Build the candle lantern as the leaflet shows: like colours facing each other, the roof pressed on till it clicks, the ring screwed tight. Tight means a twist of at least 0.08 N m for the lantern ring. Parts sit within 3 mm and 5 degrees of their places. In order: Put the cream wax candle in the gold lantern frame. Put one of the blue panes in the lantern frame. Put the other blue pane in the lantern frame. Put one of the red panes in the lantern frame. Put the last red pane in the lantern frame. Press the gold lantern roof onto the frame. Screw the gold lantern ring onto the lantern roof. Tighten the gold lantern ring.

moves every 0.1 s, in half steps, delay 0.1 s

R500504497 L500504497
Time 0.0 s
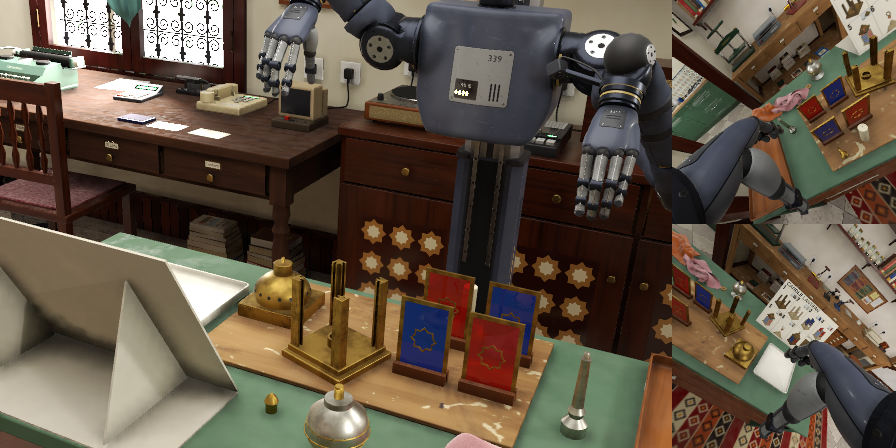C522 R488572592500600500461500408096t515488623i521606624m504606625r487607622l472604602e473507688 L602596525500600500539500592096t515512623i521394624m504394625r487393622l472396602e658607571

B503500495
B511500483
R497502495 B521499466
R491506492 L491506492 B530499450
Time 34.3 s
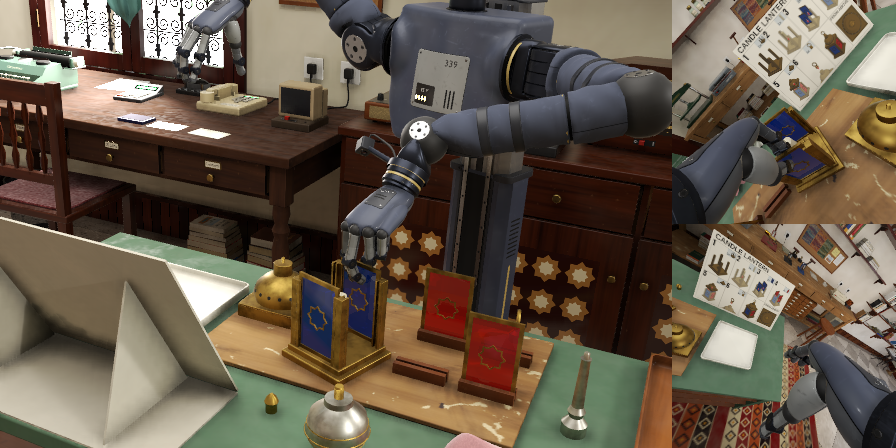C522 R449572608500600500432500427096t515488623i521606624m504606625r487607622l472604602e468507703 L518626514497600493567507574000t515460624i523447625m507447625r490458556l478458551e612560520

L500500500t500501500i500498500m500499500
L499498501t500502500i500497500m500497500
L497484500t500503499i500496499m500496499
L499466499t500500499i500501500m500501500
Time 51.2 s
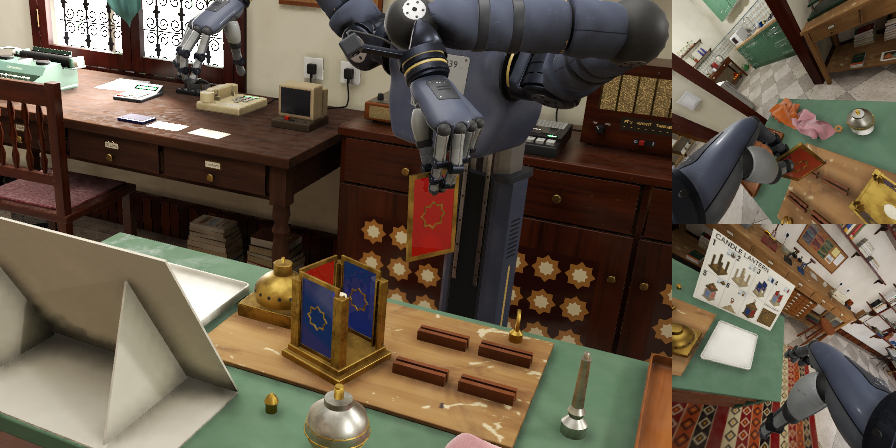C522 R449572607500600500432500427096t515488623i521606624m504606625r487607622l472604602e468507703 L537583493502600496452504588000t515460625i520447626m507447625r490458556l478458551e603535525

L423540520499466501500e404488524
L436542515500470500500e418504521
L458540508500478500500e450512512
L479534503499486501500
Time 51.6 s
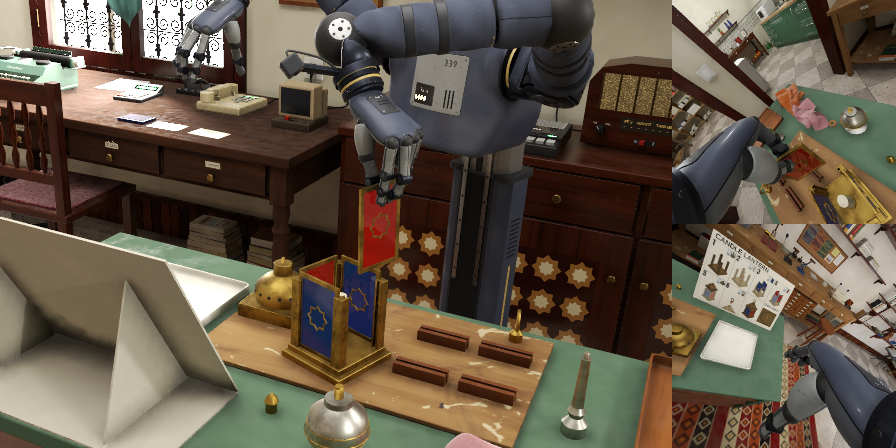C522 R449572608500600500432500427096t515488623i521606624m504606625r487607622l472604602e468507703 L521590498503600496432505573000t515460625i520447626m507447625r490458556l478458551e579534530

L494520498
L498508496
L500504497500500500500t502475489i500517493r499499499
hold
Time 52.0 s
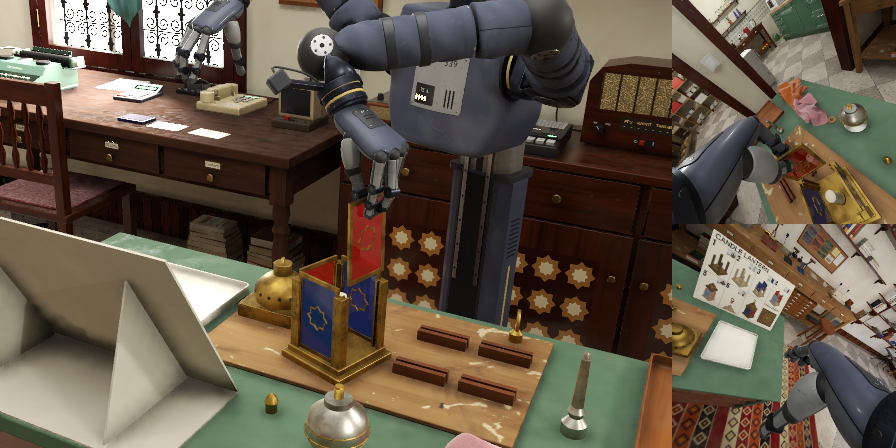C522 R450572607500600500432500427096t515488623i521606624m504606625r487607622l472604602e468507703 L518594499503600495427505568000t515460625i520447626m507447625r490458556l478458551e575536530

L497504497i498514494m498511494
L496508496i496504499m498514493
L496512496
L496514496t505474489i497508497m498513493
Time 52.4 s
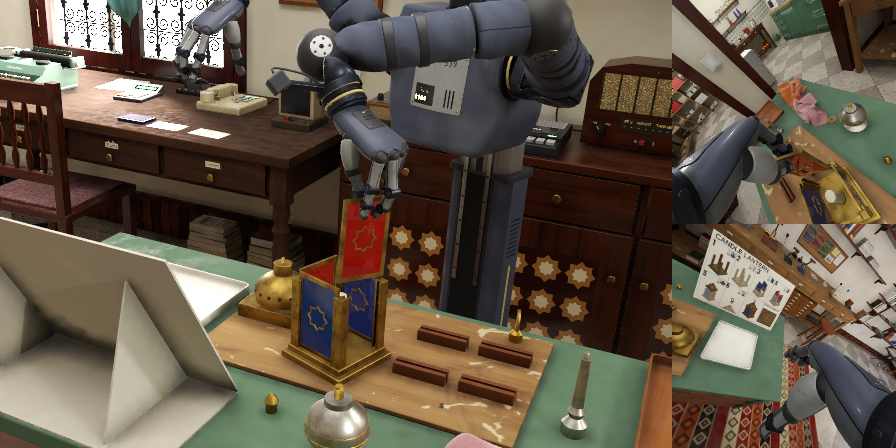C522 R449572608500600500432500427096t515488623i521606624m504606625r487607622l472604602e468507703 L518595499503600495427505568000t513460625i525449626m507445626r489457556l478458551e575536530

L496514496i496511496m496515492
L496514496
L496514496t504475489i496512495m499512493
L497514497t505475489m500510494
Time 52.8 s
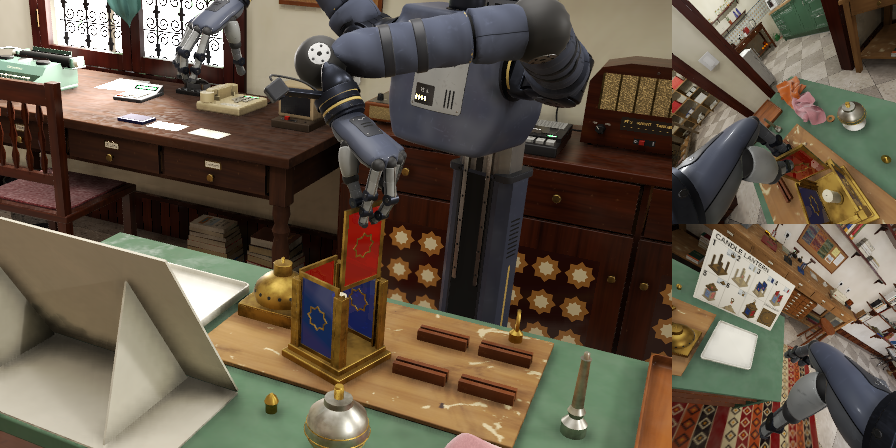C522 R449572608500600500432500427096t515488623i521606624m504606625r487607622l472604602e468507703 L517597499503600495427505568000t514460625i525448626m505446625r489457556l478458551e574538530

L499514499
L499514499
L498502496
L498500496
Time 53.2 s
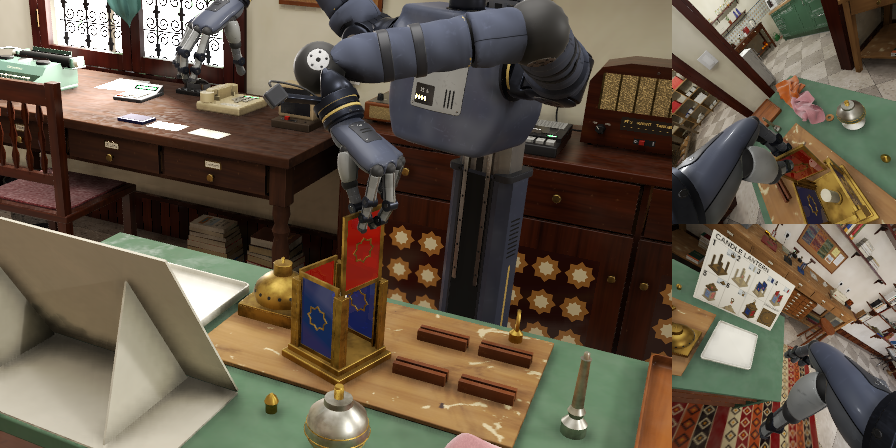C522 R449572608500600500432500427096t515488623i521606624m504606625r487607622l472604602e468507703 L517599499503600495427505568000t514460624i525447626m505446625r489457556l478458551e574539530

hold
hold
hold
hold
L500500497
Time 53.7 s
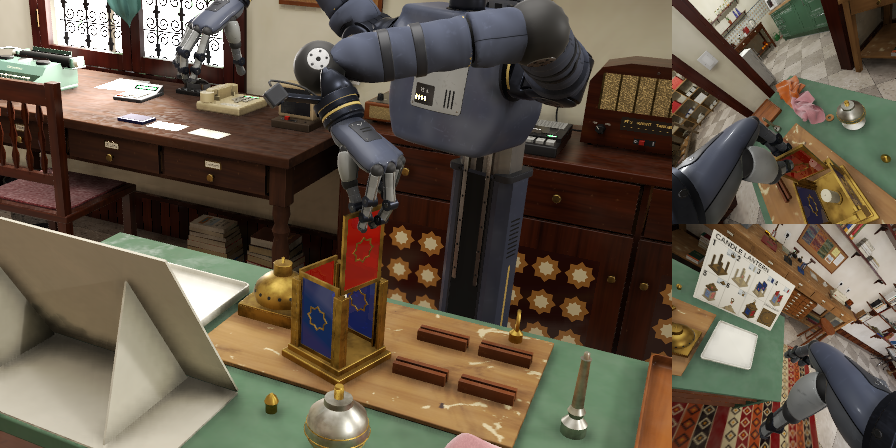C522 R449572608500600500432500427096t515488623i521606624m504606625r487607622l472604602e468507703 L517599499503600495427505568000t514460624i525447626m505446625r489457556l478458551e574539530

L500496497
L501496496499496501500
L503500497497494503500t506475490i496513495m500511495
L503502497
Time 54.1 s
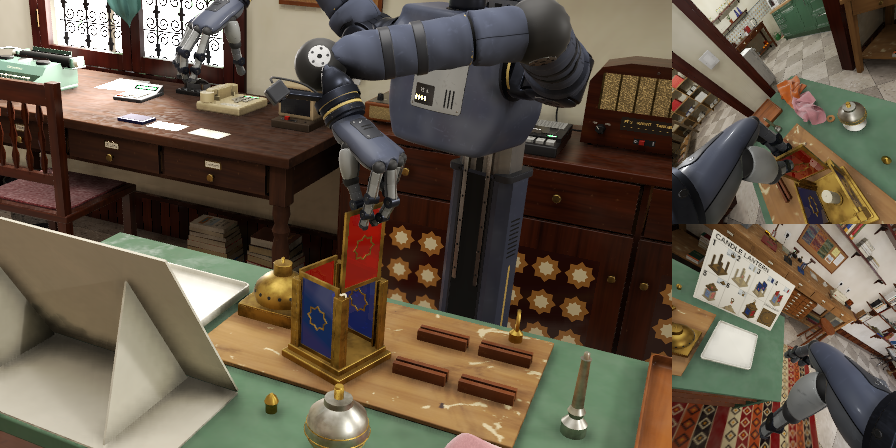C522 R449572608500600500432500427096t515488623i521606624m504606625r487607622l472604602e468507703 L518598498502600495426505567000t514460624i525448626m505446625r489457556l478458551e574538530

hold
Lt506476489m499513493
hold
hold
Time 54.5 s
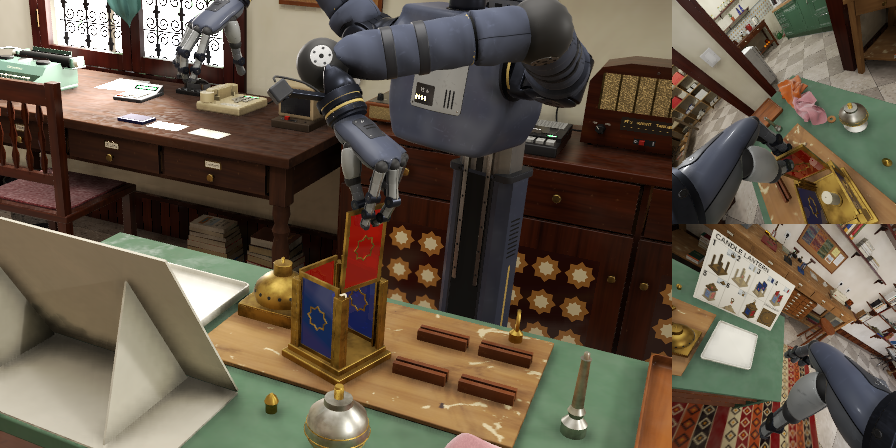C522 R449572608500600500432500427096t515488623i521606624m504606625r487607622l472604602e468507703 L518597498502600494425505566000t515460625i526447626m507445626r489457556l478458551e575538530

L499504499499494499500
L499504499498490496500
L496504499500488494500
L496502499500488494500
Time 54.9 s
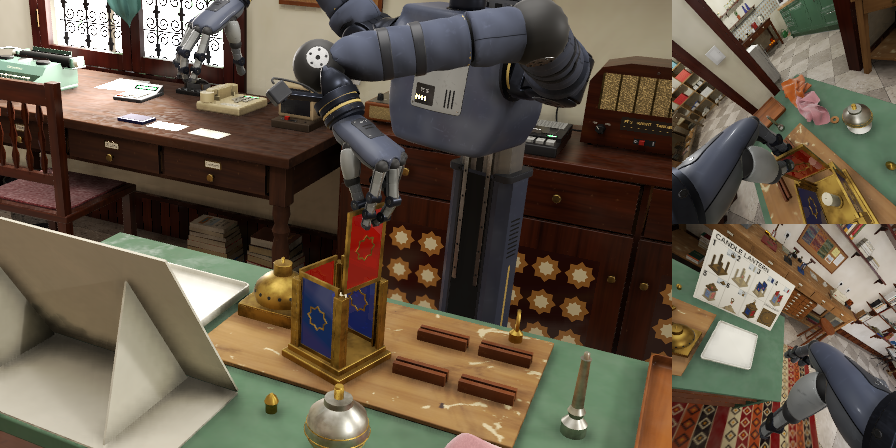C522 R450572608500600500432500427096t515488623i521606624m504606625r487607622l472604602e468507703 L518598499504600493422507563000t515460625i526448626m507446625r489457556l478458551e573539530

L499502499498492496500
Li495514494
hold
hold
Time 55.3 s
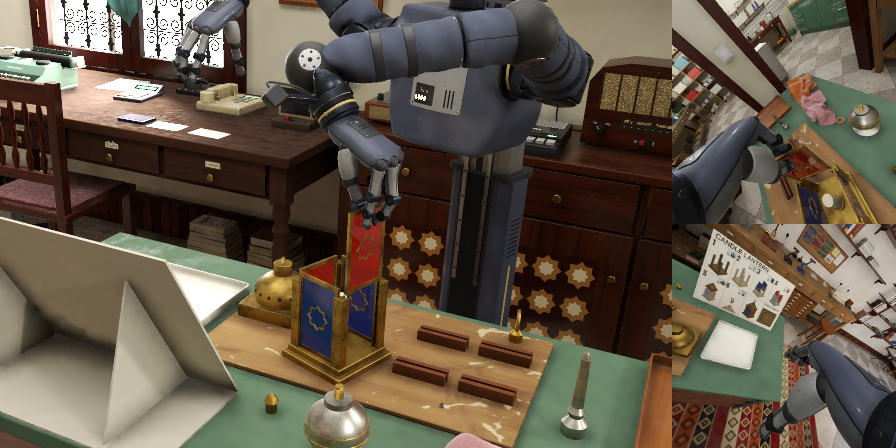C522 R449572608500600500432500427096t515488623i521606624m504606625r487607622l472604602e468507703 L518597499507600493420509559000t515460625i526448626m507446625r489457556l478458551e571539531

hold
L496506496
L497510495t507475489
L500514494
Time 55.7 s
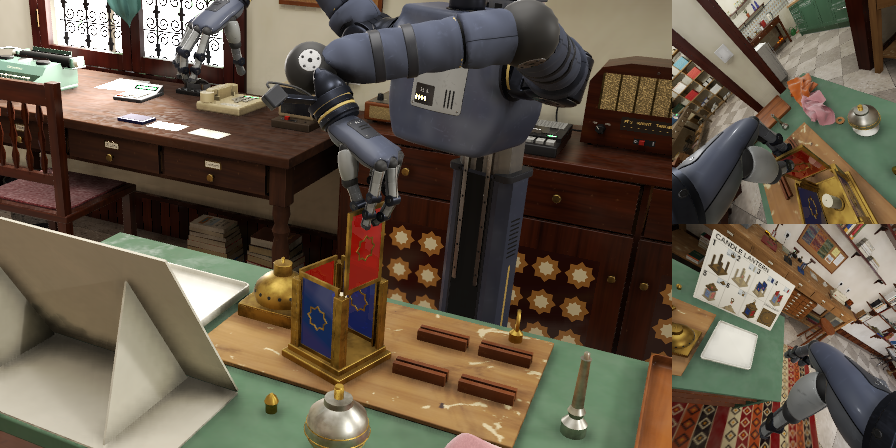C522 R449572608500600500432500427096t515488623i521606624m504606625r487607622l472604602e468507703 L518598499506600493420509559000t515460625i526448626m507446625r489457556l478458551e571539531

L501514496
L500514497
L497502497
hold
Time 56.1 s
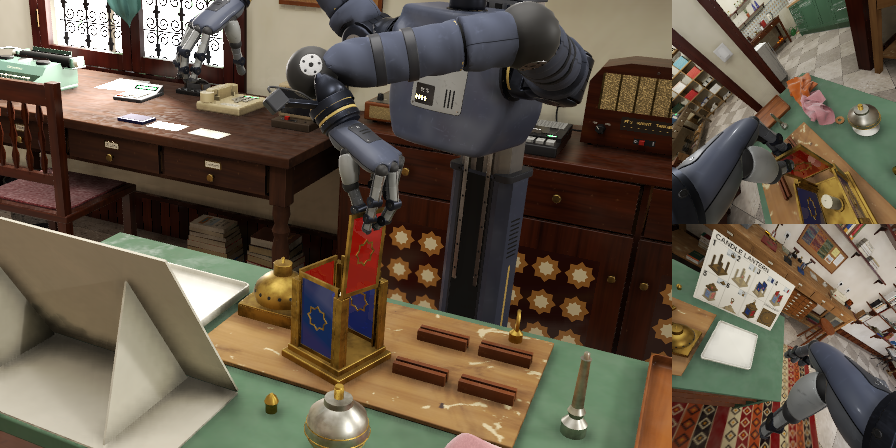C522 R450571608500600500432500427096t515488623i521606624m504606625r487607622l472604602e468507703 L519599499506600492420510559000t515460625i526448626m507446625r489457556l478458551e571540531

hold
hold
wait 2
L498502496
L498498496
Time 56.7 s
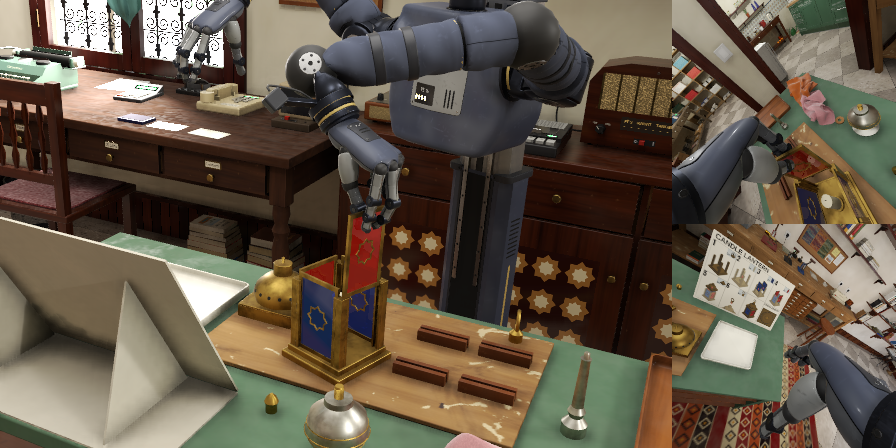C522 R449572608500600500432500427096t515488623i521606624m504606625r487607622l472604602e468507703 L518599499506600493420509559000t515460625i526448626m507446625r489457556l478458551e571540531

L499496499
L500496500
L501500501
L500506500t508475489i494515494
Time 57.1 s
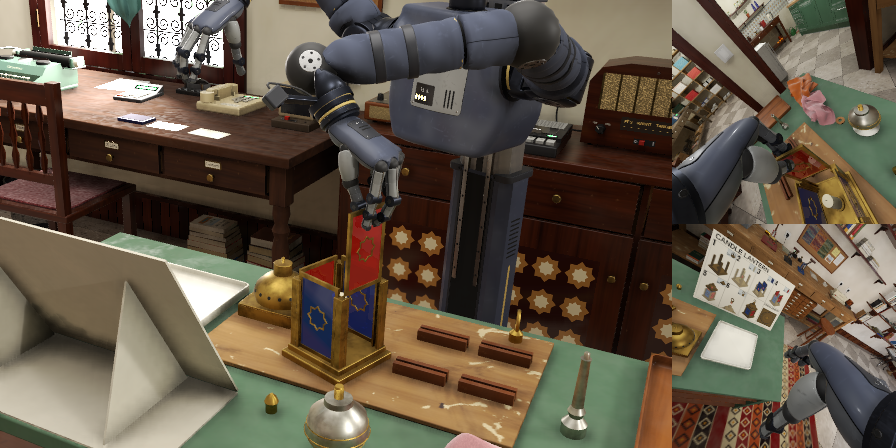C522 R449572608500600500432500427096t515488623i521606624m504606625r487607622l472604602e468507703 L519598499506600493420510559000t516460625i526448626m507446625r489457556l478458551e571540531

L497512497
L497516497
L498516496i496517493m499511495
L498502496
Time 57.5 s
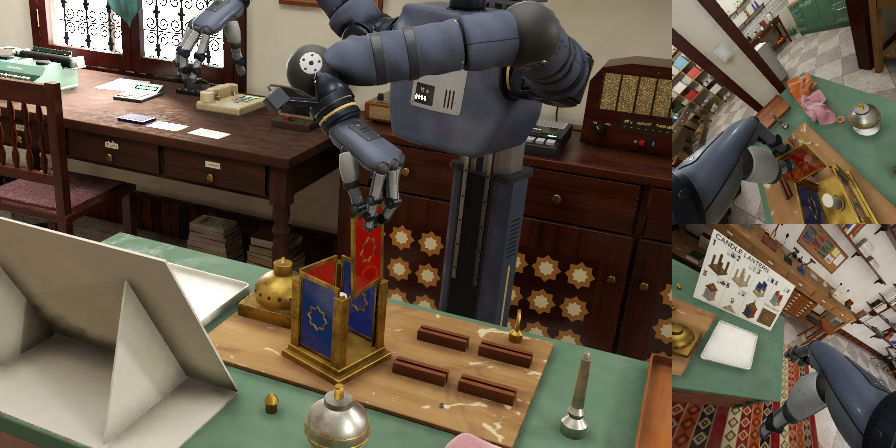C522 R449572608500600500432500427096t515488623i521606624m504606625r487607622l472604602e468507703 L519599499506600493420510559000t516460625i523447627m507447625r489457556l478458551e571540531

hold
Li492513494m498512493
hold
hold
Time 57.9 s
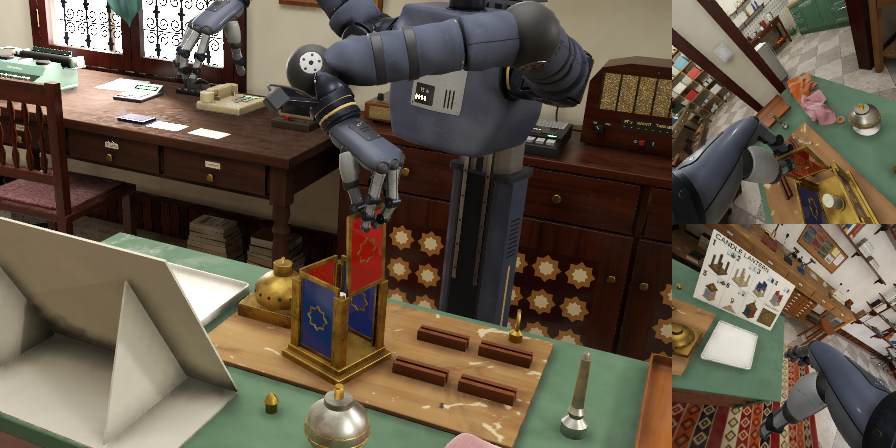C522 R449572608500600500432500427096t515488623i521606624m504606625r487607622l472604602e468507703 L519599499507600493420509559000t517461625i528449626m509446625r489457556l478458551e571540530

L499504499
L499502499
L497498497
L497494495503500500500e507480504
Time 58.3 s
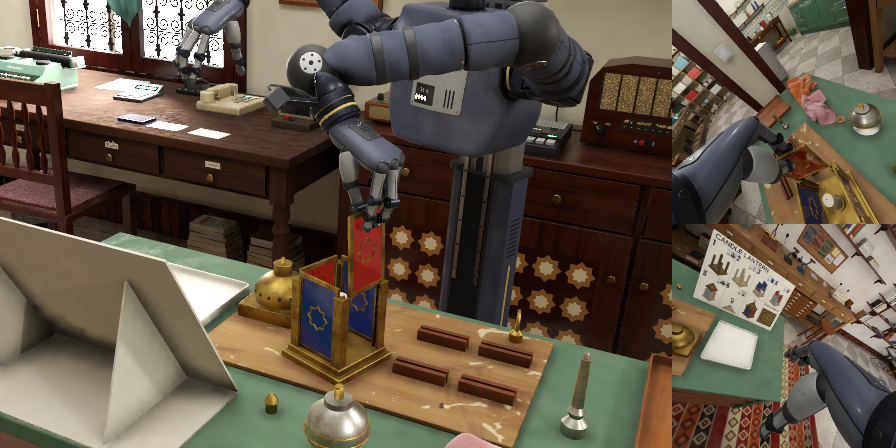C522 R449572608500600500432500427096t515488623i521606624m504606625r487607622l472604602e468507703 L519598499507600493420510559000t517461625i527448626m509447625r489457556l478458551e571540530

L494494492507500495500i493515493m496512493e496478510
L492496488509500492500e488486511
L492500491e495492506
Li493515494m498511495
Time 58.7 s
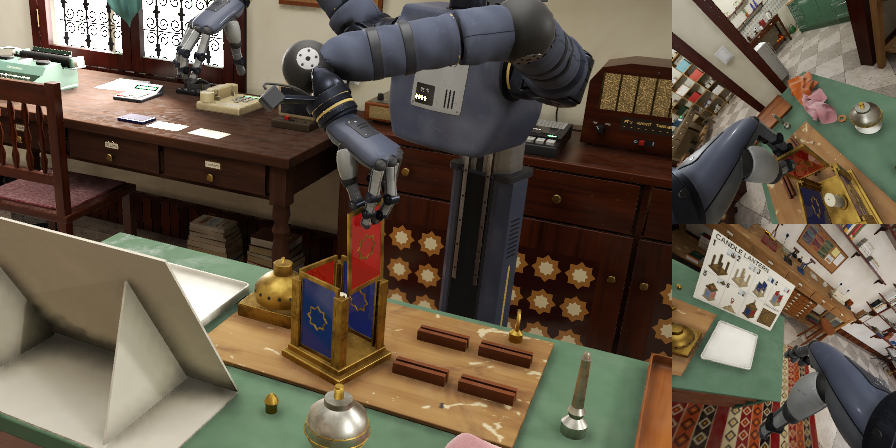C522 R449572608500600500432500427096t515488623i521606624m504606625r487607622l472604602e468507703 L518597498510599498420509559000t517461625i527448626m507447625r489457556l478458551e568539533

hold
hold
Li496518492m500508496
hold
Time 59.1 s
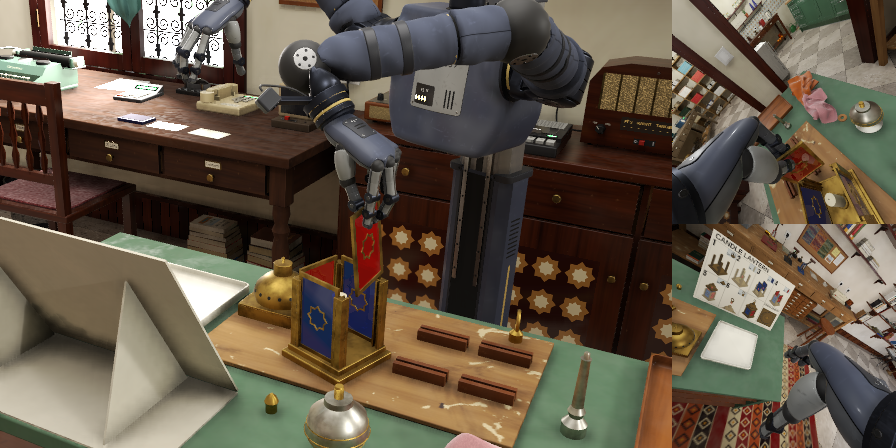C522 R450572608500600500432500427096t515488623i521606624m504606625r487607622l472604602e468507703 L518597498510599498420509559000t517460625i522446627m505448625r489457556l478458551e568539533

L497500497
L497496497
L497494497500506503500i494515493m499510494
L498498496500516506500
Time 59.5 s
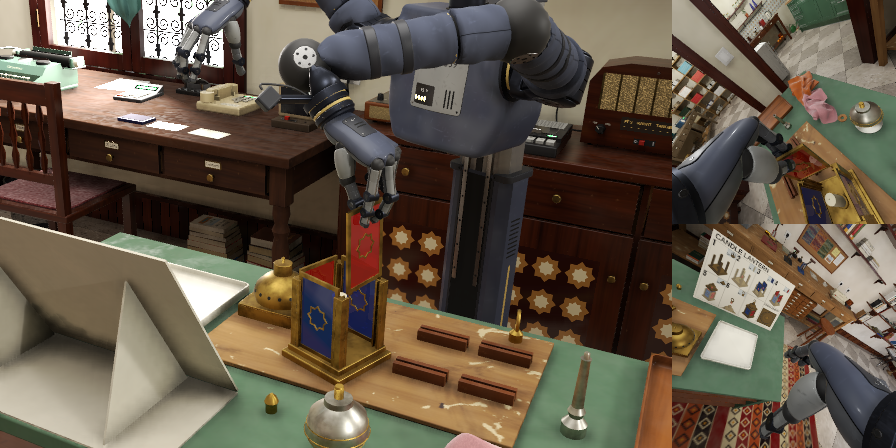C522 R449572608500600500432500427096t515488623i521606624m504606625r487607622l472604602e468507703 L518596498510600498420509560000t517461625i526448626m506447626r489457556l478458551e568538533

L500502497501522508500
L500504497499524510500
L498506496499520507500t506473488m500509495
L498510496500514506500
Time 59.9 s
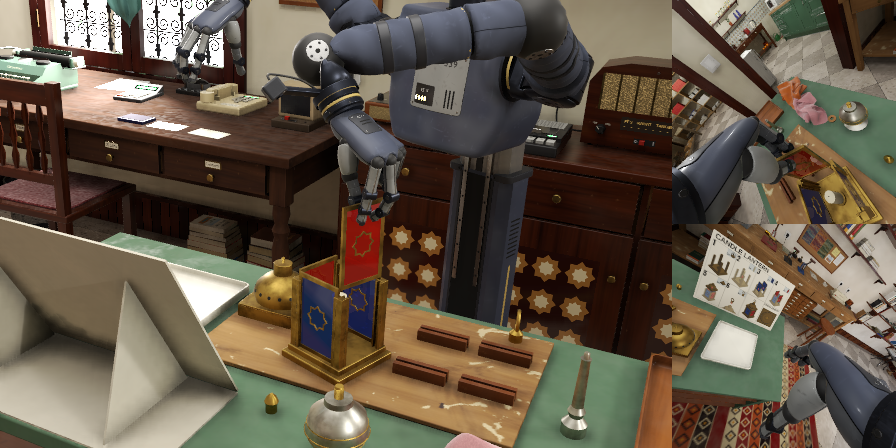C522 R449572608500600500432500427096t515488623i521606624m504606625r487607622l472604602e468507703 L518596498504600496429505570000t517461625i528449626m505447625r489457556l478458551e574536531

L497510497500508503500
hold
hold
L498504496500498500500t505473488i491515493
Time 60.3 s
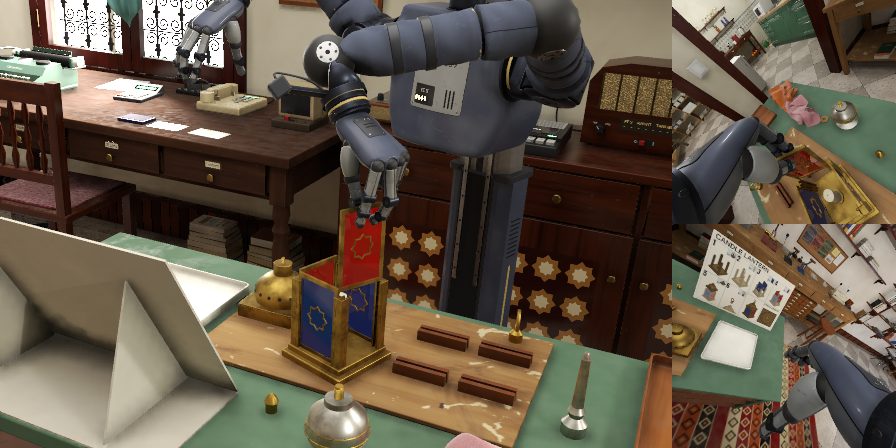C522 R449572608500600500432500427096t515488623i521606624m504606625r487607622l472604602e468507703 L518597498501600496434504575000t517461625i528449626m505446625r489457556l478458551e577536530

L498502496501488499500
L498500496504476496500
L497502497504472493500
L497506497502474494500i491516492e478498510
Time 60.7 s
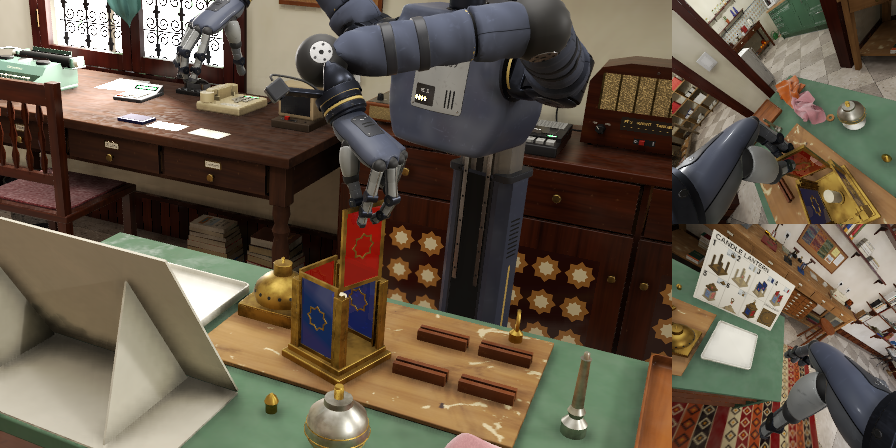C522 R450572608500600500432500427096t515488623i521606624m504606625r487607622l472604602e468507703 L518596498504600498426504567000t517461625i528449626m505446625r489457556l478458551e574537530

L497506497503484497500
L500504497501494499500
hold
hold
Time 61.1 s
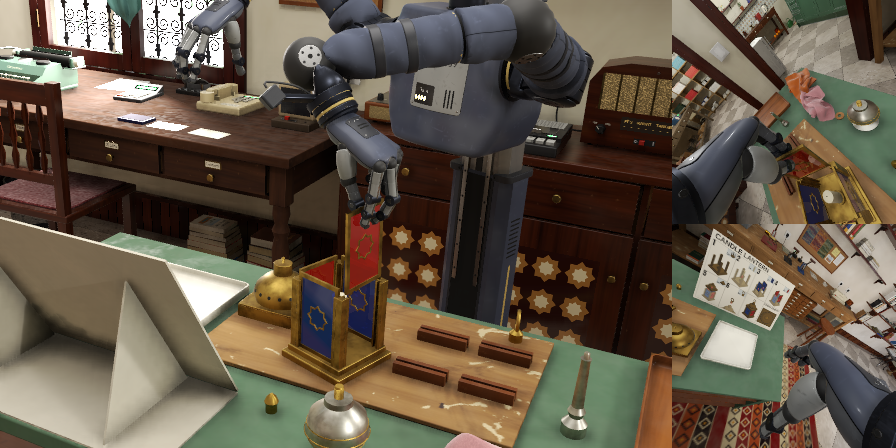C522 R449572608500600500432500427096t515488623i521606624m504606625r487607622l472604602e468507703 L518597498506600499420505559000t516461625i525448626m505446625r489457556l478458551e569538532

hold
hold
L497502497
L496502496
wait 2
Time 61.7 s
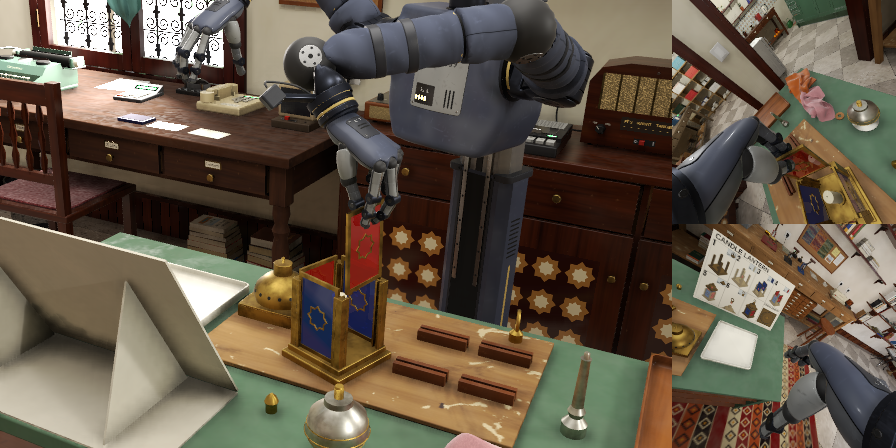C522 R449572608500600500432500427096t515488623i521606624m504606625r487607622l472604602e468507703 L518597498506600499420505559000t516461625i525448626m505446625r489457556l478458551e569538532

hold
L500504497500502500500
L500508497500504500500
L500510497500504500500
L500510497t505474488i494518492
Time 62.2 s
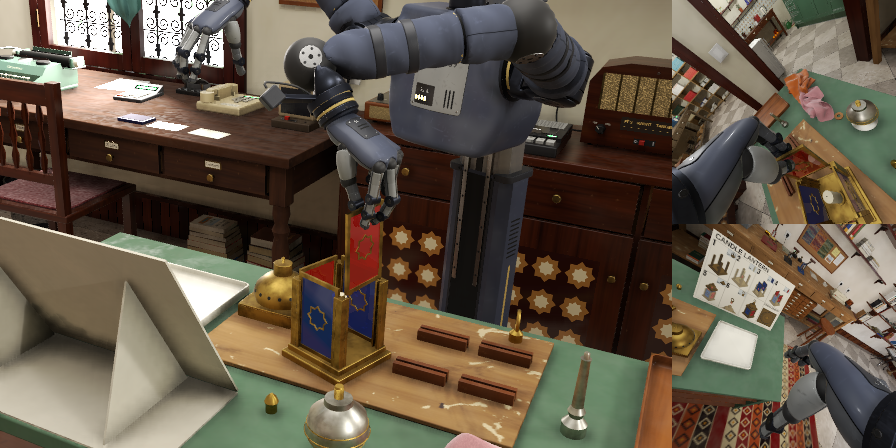C522 R449572608500600500432500427096t515488623i521606624m504606625r487607622l472604602e468507703 L518597498506600499421505561000t516461625i525448626m505446625r489457556l478458551e570538532

L497506495
L495506493
L495508493
L497510495
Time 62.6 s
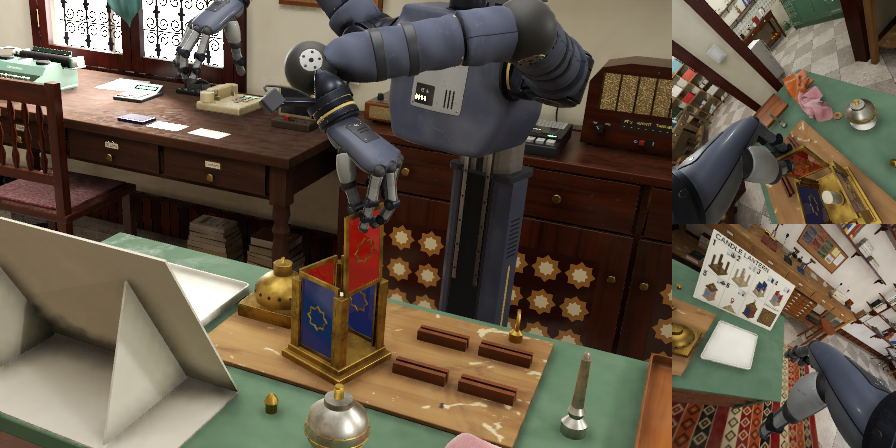C522 R449572608500600500432500427096t515488623i521606624m504606625r487607622l472604602e468507703 L518598498506600499421505561000t516461625i526449626m505446625r489457556l478458551e570539532

L498512496
hold
hold
hold
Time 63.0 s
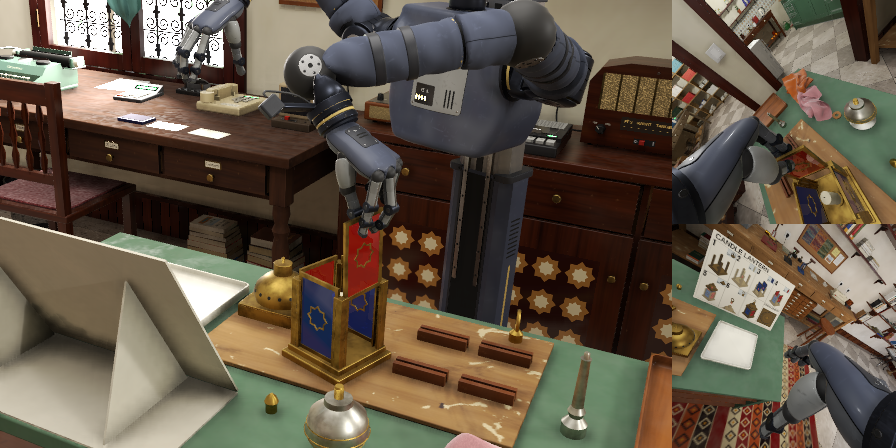C522 R449572608500600500432500427096t515488623i521606624m504606625r487607622l472604602e468507703 L518600497506600499421505561000t516461625i526449626m505446625r489457556l478458551e569540531

L502512504495498503500
L505526510490498505500
L503546505493498505500
L501564499
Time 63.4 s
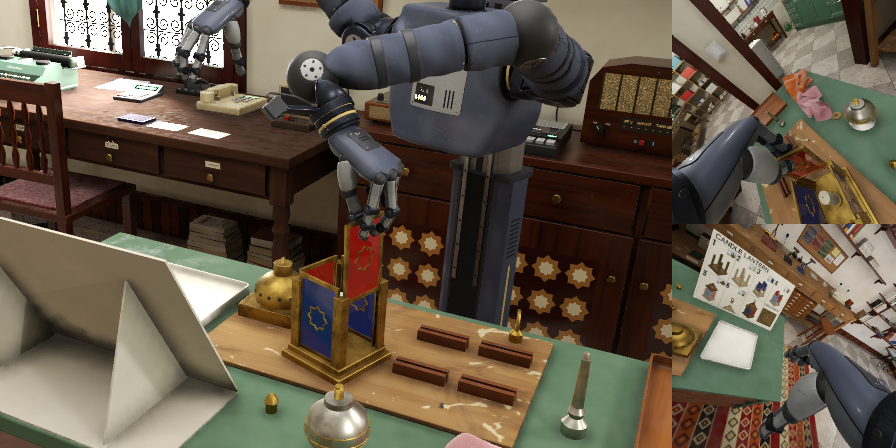C522 R449572608500600500432500427096t515488623i521606624m504606625r487607622l472604602e468507703 L518602498504600495420506560000t516461625i526449626m505446625r489457556l478458551e571540531

L497578497i493518491m501510495
L496582499500500500500e498528493
L496570499e498520496
L497554500t504474489m499509496e501516496
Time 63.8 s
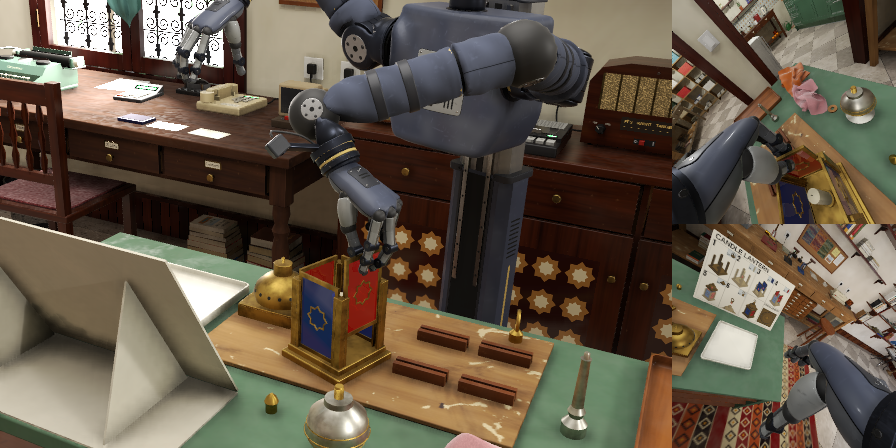C522 R449572607500600500432500427096t515488623i521606624m504606625r487607622l472604602e468507703 L518617499503600494420506560000t516461625i524449626m507446625r489457556l478458551e570547529

L497536500e503508497
L497526500
L499516499
hold
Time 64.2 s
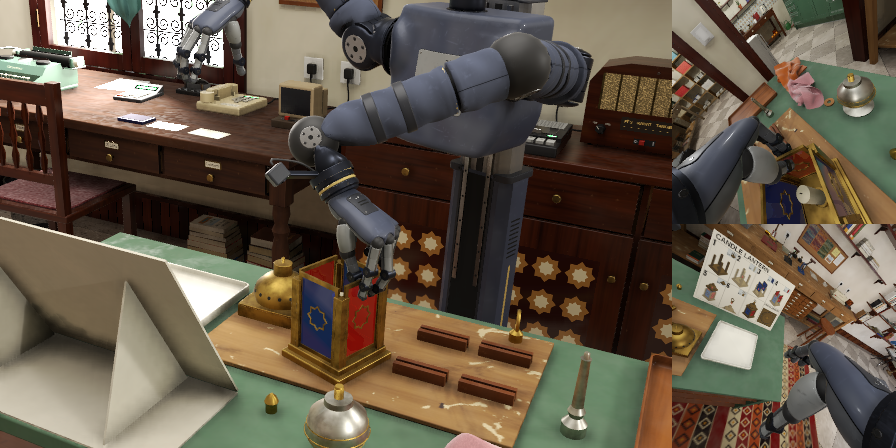C522 R450572607500600500432500427096t515488623i521606624m504606625r487607622l472604602e468507703 L518626499503600494420506560000t516460625i524448626m507446626r489457556l478458551e568551529

hold
Lt504480492i496514494m499507496
L497502497t501493498i499505498m500503499
Lt500501500i500499500m500499500
L497498497t500502500i500498500m500498500
L497480497t500503500i500497500m500497500
